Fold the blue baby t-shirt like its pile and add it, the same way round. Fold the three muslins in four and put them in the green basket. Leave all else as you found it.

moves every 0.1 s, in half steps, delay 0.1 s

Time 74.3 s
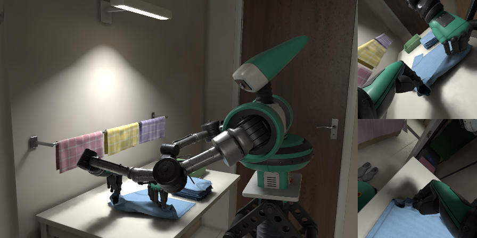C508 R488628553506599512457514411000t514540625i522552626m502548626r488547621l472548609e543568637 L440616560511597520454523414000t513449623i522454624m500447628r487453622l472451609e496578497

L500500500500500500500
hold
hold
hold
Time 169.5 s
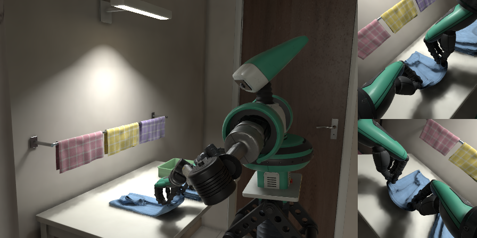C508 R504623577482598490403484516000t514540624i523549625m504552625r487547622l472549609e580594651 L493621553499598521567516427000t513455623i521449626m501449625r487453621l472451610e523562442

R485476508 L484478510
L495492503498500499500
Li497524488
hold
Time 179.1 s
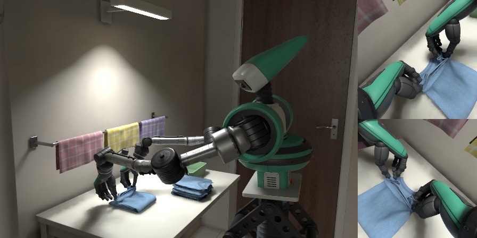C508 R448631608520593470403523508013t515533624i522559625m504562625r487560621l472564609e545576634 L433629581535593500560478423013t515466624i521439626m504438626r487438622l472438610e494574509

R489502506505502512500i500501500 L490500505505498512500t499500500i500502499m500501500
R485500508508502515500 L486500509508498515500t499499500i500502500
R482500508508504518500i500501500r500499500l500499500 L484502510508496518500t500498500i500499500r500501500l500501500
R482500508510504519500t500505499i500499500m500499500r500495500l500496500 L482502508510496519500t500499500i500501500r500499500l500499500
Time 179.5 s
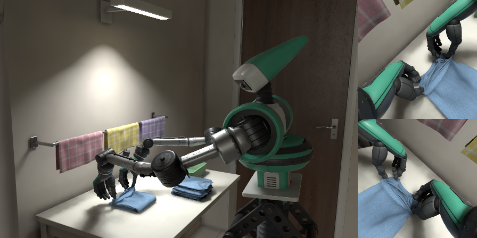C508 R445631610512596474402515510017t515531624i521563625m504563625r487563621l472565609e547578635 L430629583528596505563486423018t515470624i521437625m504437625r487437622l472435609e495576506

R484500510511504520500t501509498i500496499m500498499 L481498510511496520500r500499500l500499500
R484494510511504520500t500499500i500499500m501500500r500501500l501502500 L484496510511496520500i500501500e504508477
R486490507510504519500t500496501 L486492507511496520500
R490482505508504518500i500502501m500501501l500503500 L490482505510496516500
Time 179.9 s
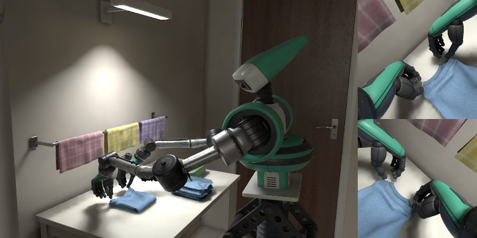C508 R441631612497598482401500514010t516536623i521561625m504562624r487560621l472562609e549580637 L426630585514598513566501425016t515469624i521437625m504437625r487437622l472435609e496578503

R495476503508504515500 L492474503507498514500
R500468500506502511500 L498466499505498510500
R507464498505502507500 L504462493503498505500
R513460498505502507500e510492522 L508460485503498503500
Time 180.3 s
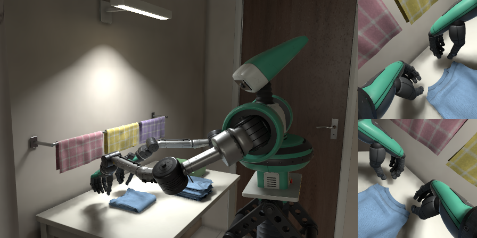C508 R439625613486598488402488516017t515531624i521563626m504563625r487563621l472565609e552581640 L424624586503598519567512427016t515469624i521437625m504437625r487436622l472435609e496579496

R515460495506500505500 L507460482502500504500
R519462493508500507500 L511462478502500504500
R525468490508502507500 L515466476502500504500
R530474489508504507500 L518472470502500504500
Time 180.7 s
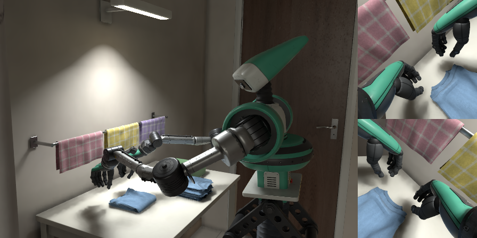C508 R442618612482598492403483516017t515531624i521563626m504563625r487563621l472565609e554580643 L426616583500598520567515427016t515469624i521437625m504437625r487436622l472435609e496577491

R532478488508504507500 L519476466502500504500
R537484485506504505500 L523478462
R541486483507504504500 L526478459500502503500
R547486480507504504500 L527480454499502504500
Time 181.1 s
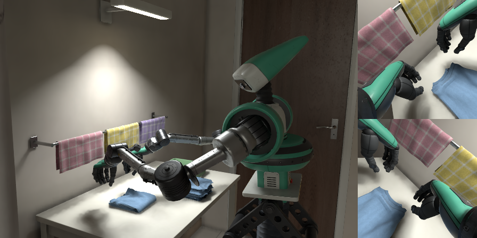C508 R448613610476597498404477517017t515531624i521563626m504563625r487563621l472565609e558582647 L430611576497598521567518428016t515469624i521437625m504437625r487436622l472435609e499577481

R550488480507504504500 L529482451499502504500
R552490479506504505500 L533484450497502503500
R554490478507504504500e519508514 L533486450497502503500
R554492478506506502500e516506512 L535490451497502503500
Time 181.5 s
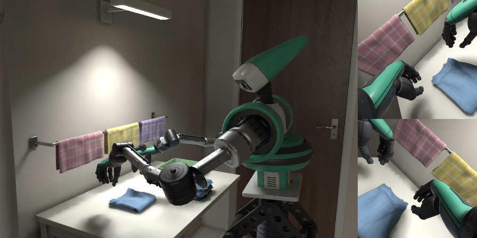C508 R458611606473596504406473519017t515531624i521563626m504563625r487563621l472565609e563585649 L435608565494598520565519427016t515469624i521437625m504437625r487436622l472435609e503575469

R552496479504506501500 L534492452496504502500
R548498478503504500500 L529492454496504502500
R545498479503504500500 L528496458496502502500
R540498482503504500500 L524498463496502502500
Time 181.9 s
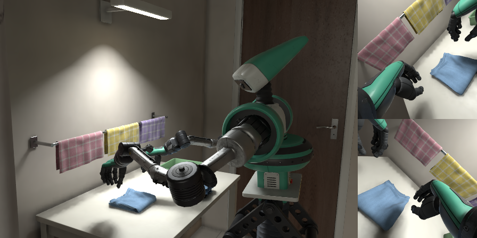C508 R470609601471595508407470522017t515531624i521563626m504563625r487563621l472565609e567587651 L443606554491598518563519425016t515469624i521437625m504437625r487436622l472435609e510569456

R533500486503504500500 L519498469
R519500493 L511498481
hold
hold
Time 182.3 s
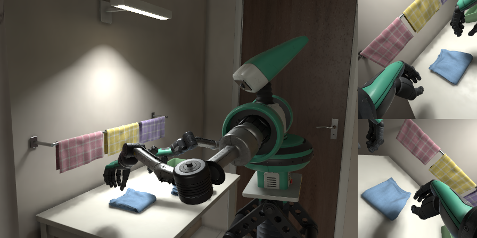C508 R476609598471595510408469523017t515531624i521563626m504563625r487563621l472565609e568588650 L446605549491598516562518424016t515469624i521437625m504437625r487436622l472435609e512566452

hold
R501500498496502502500t500497500i500503500m500503500r500503500l500503500 L506500502504496498500t500503500i500497500m500497500r500497500l500497500
R503500497489504504500t500491500i500508500m500508500r500509500l500509500 L513502506510492498500t500509500i500491500m500491500r500492500l500492500
R504502495486504507500t500490500i500510500m500510500r500511500l500510500 L519502509515488498500t500511500i500490500m500490500r500490500l500490500
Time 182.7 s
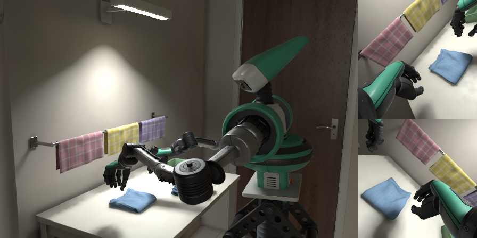C508 R476609598471595510408470524018t515531624i521563626m504563625r487563621l472566609e569589650 L447606549491598517563519425018t515469624i521437625m504437625r487436622l472434609e512566452

R504502495485504508500t500492500 L523504510518488497500t500508500e514490483
R504506495484504510500 L526506512518486497500e514490483
R504508495482504511500e522508506 L525510514520486499500m500499500
R504510495484506512500 L525514517520486499500
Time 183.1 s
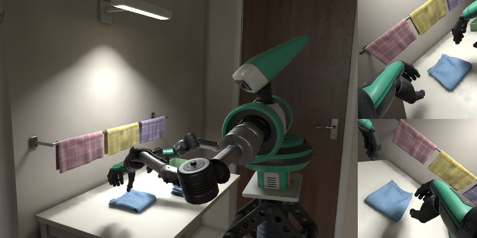C508 R477610597466594500410468530038t515521624i521573626m504573625r487574621l472575609e572591651 L451606551491596528570526434038t515480624i521427625m504427625r487426622l472424609e515564449

R502512494485506514500 L527516518521486500500
R501518493487504515500 L528520522520486501500
R501520493488504516500 L528522522520488504500
R502524494490504515500 L524526524519490506500
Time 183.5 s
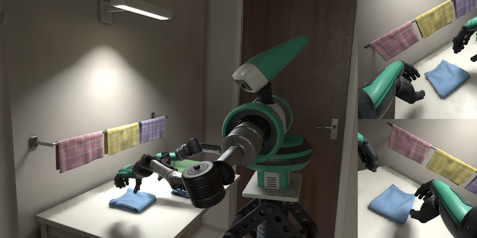C508 R477613595457590492415463537038t515520624i521573626m504573625r487574621l472576609e577594651 L457610556488591541576535445038t515480624i521427625m504427625r487426622l472424609e519567447

R501524493492502515500 L523528525516492506500
R498526493497502513500 L519530524515494508500
R498526493499502513500 L517530523512494508500
R500526494501502511500 L514530523509496508500
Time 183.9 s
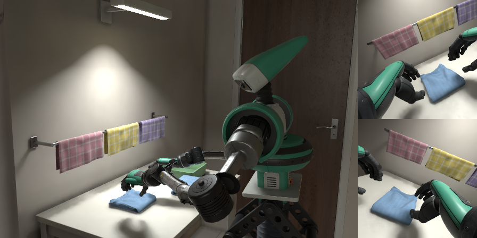C508 R476618594447584488420456541038t515520624i521573626m504573625r487574621l472576609e582598649 L461615561482584551578544455038t515480624i521427625m504427625r487426622l472424609e524578448

R501526493504502511500 L513530525508498509500
R498528493505500510500 L512534523506498511500
R497532495505500510500 L510536519506500511500
R497530497505500510500e505508491 L507534517505500510500
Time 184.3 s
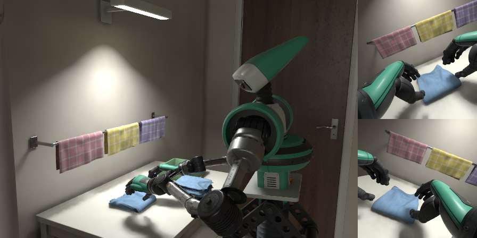C508 R476623592441580490424449541038t515520624i521573626m504573625r487574621l472576609e585601646 L463621566475580555576552460038t515480624i521427625m504427625r487426622l472424609e531590453

R498526499505500510500e504506493 L504530514503500508500
R498514499 L503518508
hold
hold
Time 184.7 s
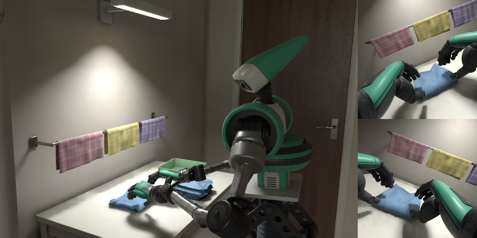C508 R475628592436577493427444539038t515520624i521573626m504573625r487574621l472576609e586602645 L464627569471577557573557461038t515480624i521427625m504427625r487426622l472424609e538597458

hold
R500500500
R500502500 L500500500
R500510500 L499510502
R499520502 L499520502
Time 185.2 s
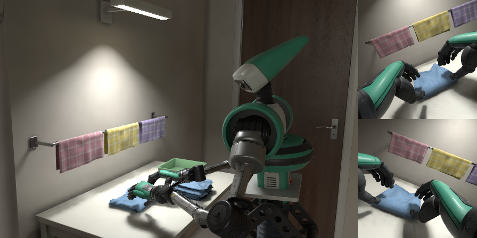C508 R475629592436577493427444539038t515520624i521573626m504573625r487574621l472576609e586602645 L464627569471577557573557461038t515480624i521427625m504427625r487426622l472424609e538597458

R499526502 L499526502
R499528502 L499526502
R497524500 L499524502
R496518502 L499518502
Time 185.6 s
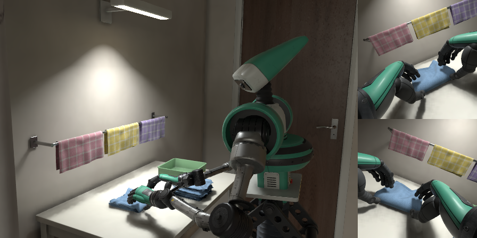C508 R475634592436577493427444539038t515520624i521573626m504573625r487574621l472576609e586603644 L464633569471577557573557461038t515480624i521427625m504427625r487426622l472424609e539600460

R495512503 L496512502
R495508503 L495508503
hold
L497504500
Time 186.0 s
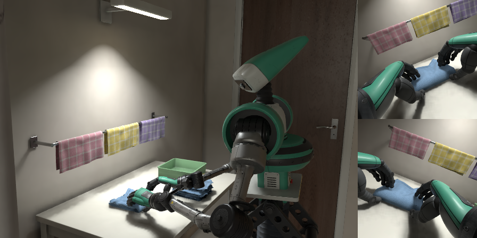C508 R474636593436577493427444539038t515520624i521573626m504573625r487574621l472576609e586604643 L463635570471576558572557461037t515478624i521427625m504427625r487426622l472424609e540601462

hold
Lt499502500
Lt499503500
hold
hold
R497502500t499499501 Lt498504501
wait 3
R496504502t499503500i500497500m500497500r500498500l500496500 L497504500t499500500i500502500m500503500r500503500l500503500
Rt500506500i500495500m500495500r500496500l500494500 L496506502t499496500i500504500m500505500r500506500l500505500
